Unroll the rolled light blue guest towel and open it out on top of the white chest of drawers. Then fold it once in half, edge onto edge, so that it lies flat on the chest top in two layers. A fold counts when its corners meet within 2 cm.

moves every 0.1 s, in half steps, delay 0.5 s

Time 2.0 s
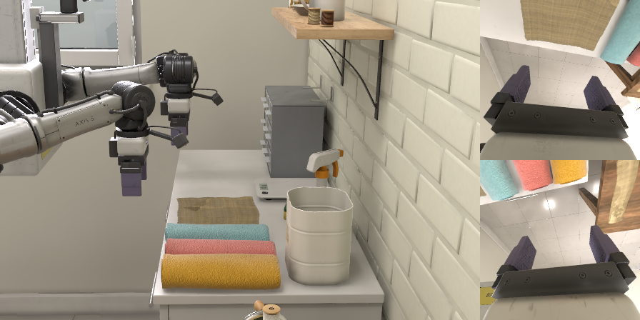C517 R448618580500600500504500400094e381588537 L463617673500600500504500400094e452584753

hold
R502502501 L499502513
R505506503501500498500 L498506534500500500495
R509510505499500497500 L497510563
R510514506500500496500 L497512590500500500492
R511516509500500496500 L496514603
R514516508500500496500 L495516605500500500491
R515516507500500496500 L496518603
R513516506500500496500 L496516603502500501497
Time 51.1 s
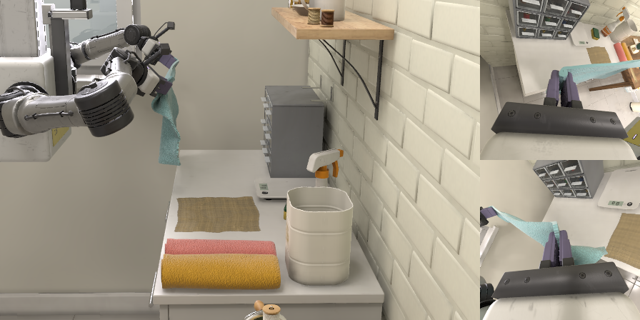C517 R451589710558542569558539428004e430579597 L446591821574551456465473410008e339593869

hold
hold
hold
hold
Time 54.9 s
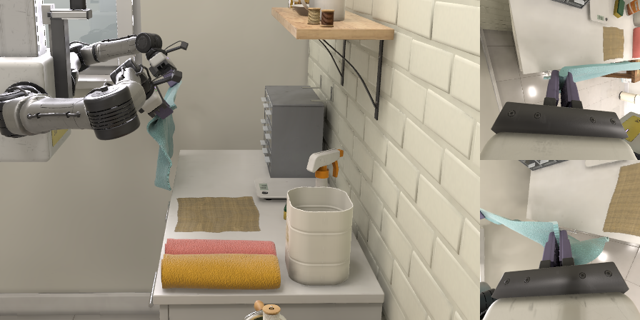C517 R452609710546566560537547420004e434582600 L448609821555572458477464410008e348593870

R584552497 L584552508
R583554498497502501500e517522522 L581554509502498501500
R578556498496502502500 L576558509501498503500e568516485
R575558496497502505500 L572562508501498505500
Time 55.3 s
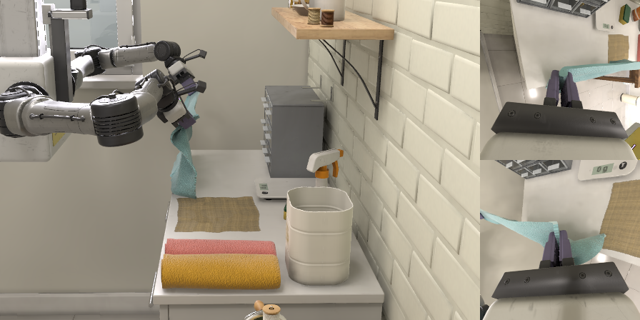C517 R471617710546566559537546419004e437589602 L467617822554573458477464409008e367597870

R570564496498502508500 L570566507503496507500
R568566496497502510500 L568572508504496509500
R567566498497502510500 L565574509503498511500
R562564498497502510500 L560570508503498511500
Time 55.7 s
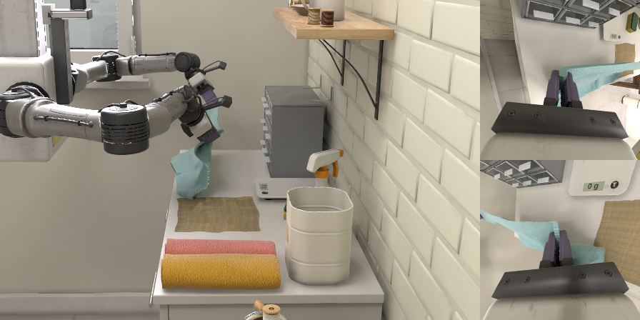C517 R488628711546568558536546419004e440594607 L484628823553573457478464410008e382601868

R556562496497502510500 L554568507501498510500
R545556495497502510500 L543562507501498510500
R535552496496502511500e511520528 L534558506503498511500
R529546494496502511500e511516528 L526554507503498511500
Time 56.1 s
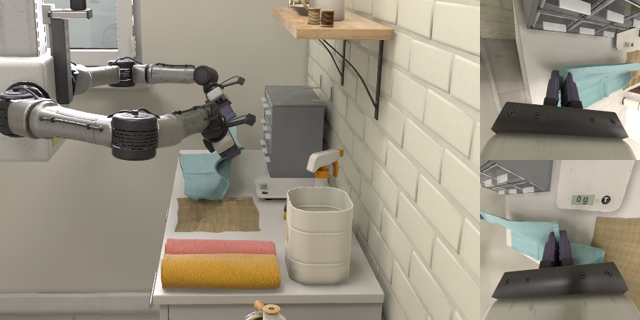C517 R502640712541571557533547418004e445600614 L498642823549576458480463409008e396607862

R526544495497502510500e509516524 L524548507503498511500
R519534495498502508500 L517538506502498508500
R513524494497502505500 L510528506501498505500
hold
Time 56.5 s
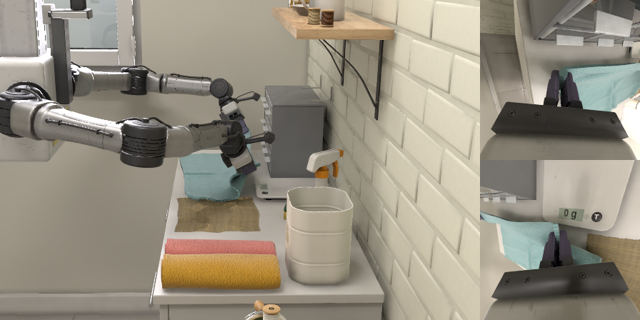C517 R512652712536575556529548417004e448606621 L508655824543580458483462409008e407612855

R503508495
hold
hold
L500504504
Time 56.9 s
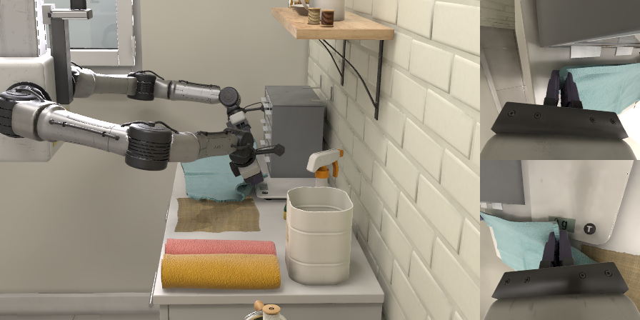C517 R516658712533577555525548416004e449608625 L512662824539582458486461409008e413615851

hold
R501502494 L499502509
R500502493 L498500511
R501500491 L498498515
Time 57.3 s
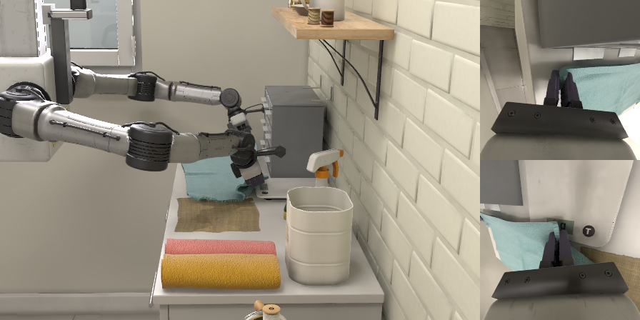C517 R516659712533577554525548416004e449609625 L512662824539582459486461409008e413615851

R499498490 L497498517
L496498519
R502500489 L497498517
R502502489 L498500515
hold
L497502512
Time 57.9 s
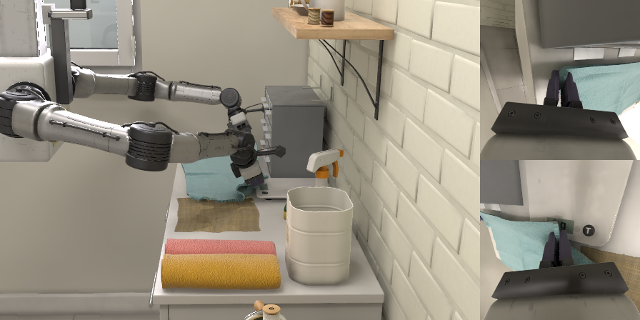C517 R516658712533577555525548416004e449608625 L512662825539582458486461409008e413615851

hold
hold
R502504489498496503500
R502504489498490503500
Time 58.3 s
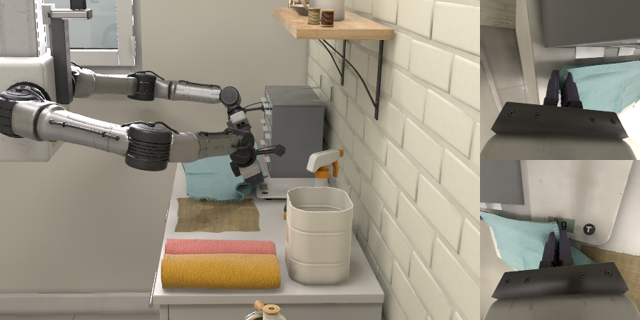C517 R515658712532577555525549416005e449608625 L512661826539582458485461409008e413615851

R502502492498482503500
R501502494497476505500
R501502494499472506500
R501502494500470504500
R500502496500468504500
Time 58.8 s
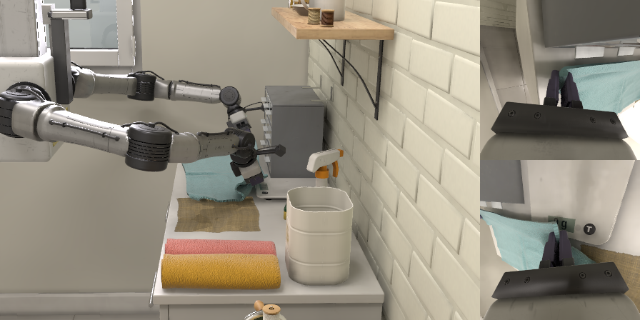C517 R515658712529577556528549418005e449609625 L512661826539582458485461409008e413615851

R500502496500468504500
R501502494500474504500
R501502494498482503500
R501502491496488502500
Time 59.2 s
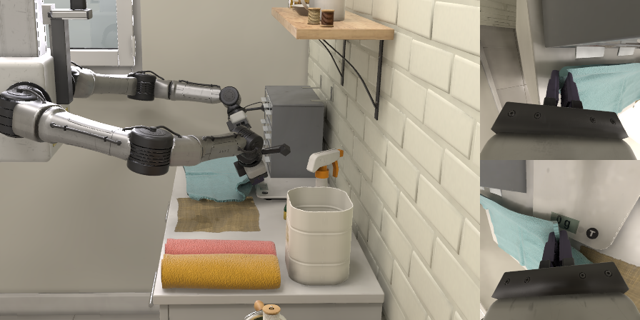C517 R515657713515578561542551425005e450612628 L512661826539582458486461409008e412615851

R501504491
hold
hold
R502502492498500499509
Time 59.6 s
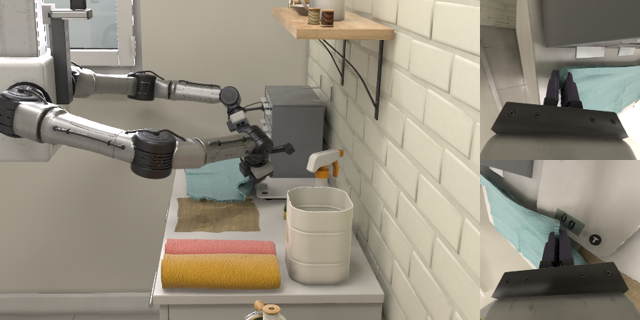C517 R515657714502577564553553434004e451615632 L511661826539582458486461409008e412615851

hold
R502504489
R502504489
L500502504
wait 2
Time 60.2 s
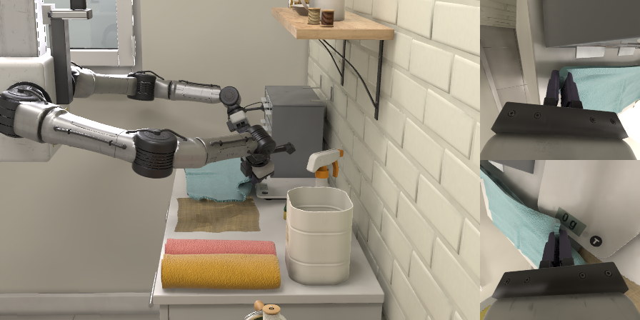C517 R515657714499578563555553435004e451615634 L511661826539582458486461409008e412615851

hold
hold
hold
hold
R499498497500504500506e500490493 L499498502501498503500
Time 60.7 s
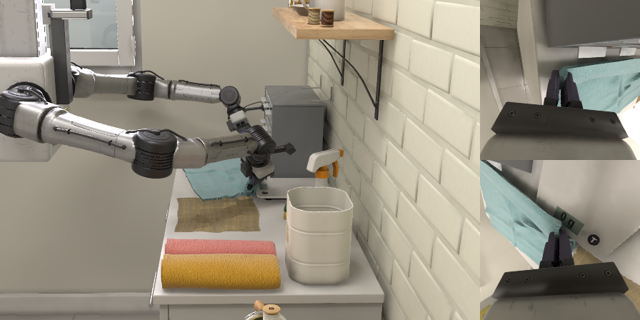C517 R515657713499578563555552435004e451615633 L511661827539582459486461409008e412615852

R497494498499506497500 L495492501
R492486498498510496500 L491480499501500503500
R486476496500514496506 L487470499500500504500
R479462497501520494500 L480454498501500503500e484472516
R473448495502524492500 L472440497501500498500
R465434495502526492500 L462426498500500496500
R458428496502526492500 L457420498501500494500
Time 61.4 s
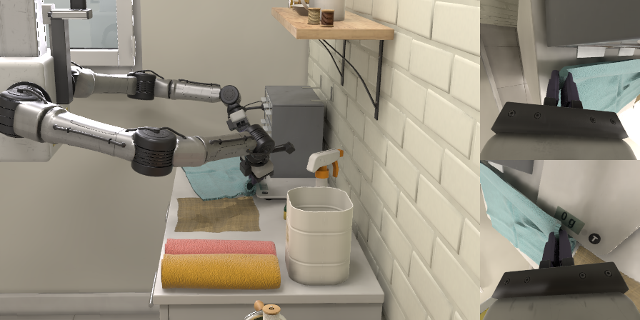C517 R514656713502578562554552433003e451612631 L511660827538583459487461409008e412614852

R458424496502528492500 L454416498500500493500
R458424496502528492500e481436463 L454416495500500493500
R454422495502522492500 L448418497500500493500
R448422494501516494500 L445420497500500493500
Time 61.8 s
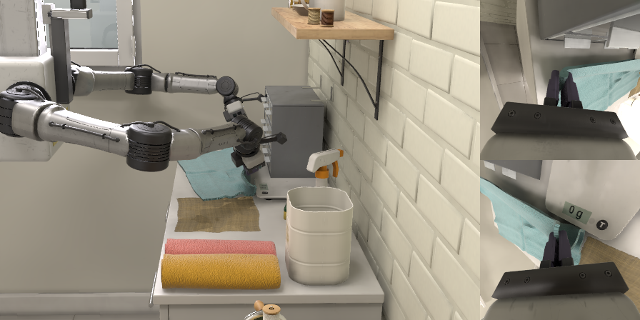C517 R509647713516577562546550426003e448605621 L506649826538583459487461409008e406608857

R439424496503510495500 L438422498500500493500
R437426497503504495500 L434424497499500495500
R434426497500500496500 L433424499500500496500
R433424499500500496500e477452479 L433424499500500496500
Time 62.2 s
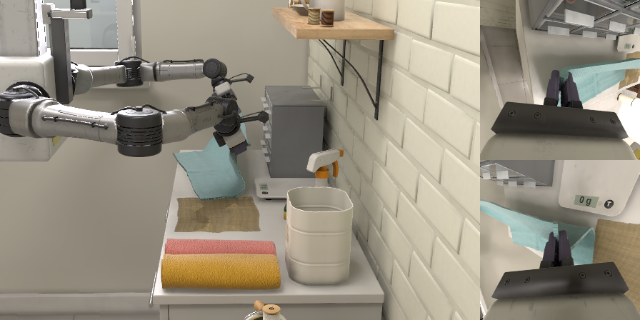C517 R500630712533574559534549420003e444592613 L496631825543581459484462409008e396602863

R432426496501500494500e475450480 L431426498499500495500
R429430497501500494500 L428430499499502495500
R425440497500500496500 L424440498499502495500
R422450497500500496500 L419450498499500495500
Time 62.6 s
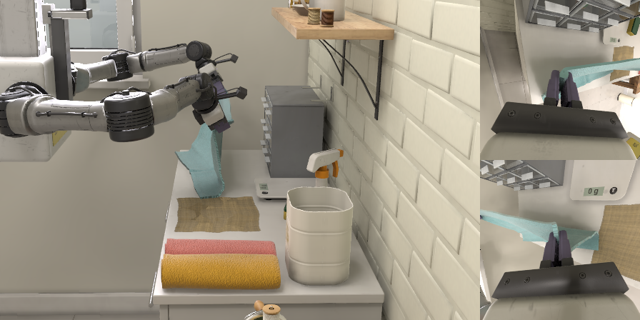C517 R487614711539572558531549419003e440584608 L483614824547578459482463409008e384598867

R418462497500500493500 L418462497499500495500
R418478497 L418478497500500496500
R431504498499500497500e487484490 L431504498
R449530500 L449530500501500498500
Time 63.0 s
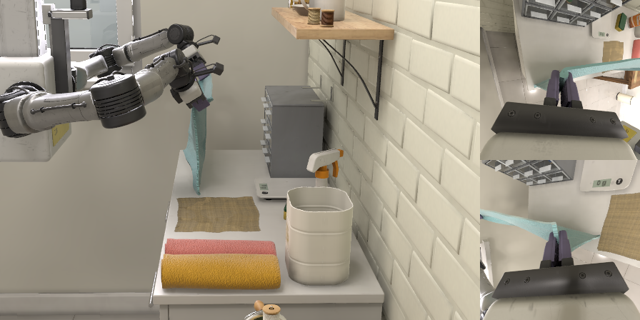C517 R473599711542569559534548419003e435574604 L468599824550576458480463409008e372594870

R468558499 L468558499e444506499
R485574498 L486574501499500502500
R510570499 L509570501
R535558500501500503500 L533560503
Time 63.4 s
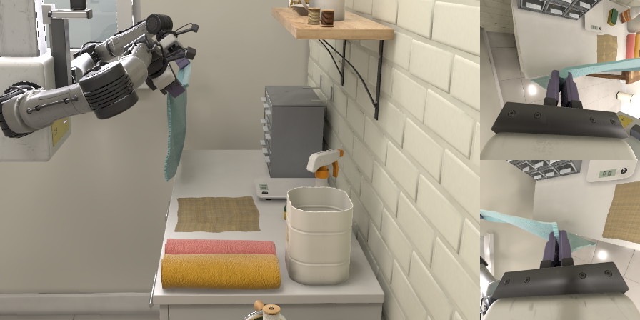C517 R456592710545567559536546419003e431570601 L451592823554573459479464409008e357593871

R560544501 L561544504
R579534501e509524505 L579536505
R588534502498500499500e511516509 L586534505
R588540502 L587540503
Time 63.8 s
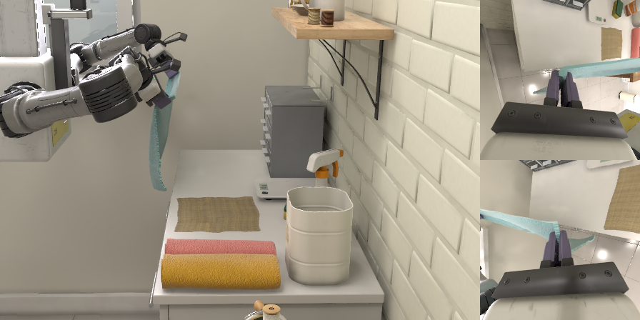C517 R450604710545567559536546419003e433576601 L446604823554573458479464409008e348594870

R586544501 L584546504
R584548499497502501500 L584550504
R582552500 L581552505
R582554500499502502500 L580556504501498503500
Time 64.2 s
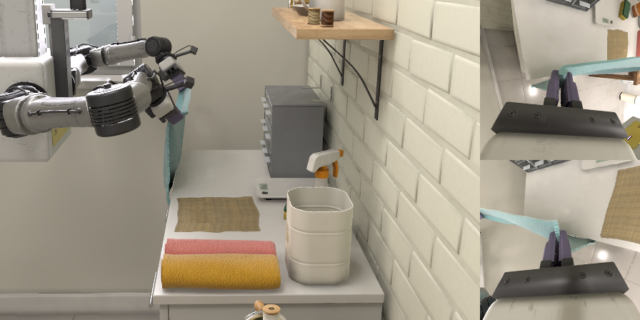C517 R463613710545567559536547419003e435582602 L459613823553573458478464409008e361596871

R577558500498502503500e520524526 L574562505501498505500e570516481
R573562499499502506500e521522527 L572566504501498505500e568514480
R570564500499502506500e521524531 L570568505501498505500
R568566499499502506500 L565572504502498508500
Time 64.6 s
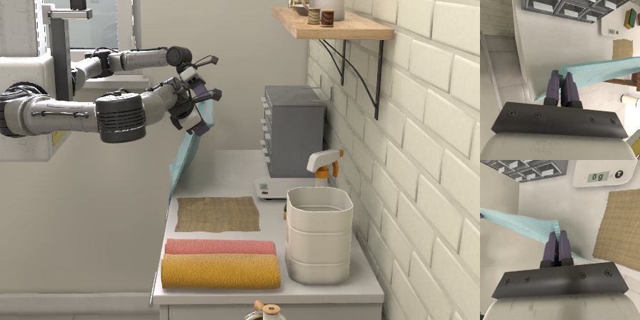C517 R479621711544568558536546419003e438587605 L475622824553573458478464409008e373598869

R564562499498502508500 L561570504502498508500
R557560499498502508500 L556566504502498508500
R548554498498502508500 L545562504501498510500
R538552499498502511500 L536558503500498512500
